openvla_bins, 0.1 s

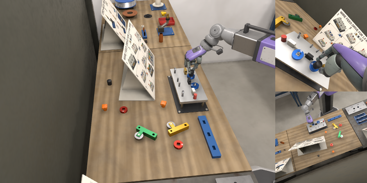R 281 -111 1183, 4 75 66, -100 8 -2, 0, tips 2 33 122, 27 59 122, 6 35 80, -9 31 74, -18 32 64. Base. Camera 834, -5 -74 -67

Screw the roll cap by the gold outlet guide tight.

128 128 128 128 128 128 1 129 128 128 127 128 128 128 128 128 128 128 128 128 128 128 128 128 128
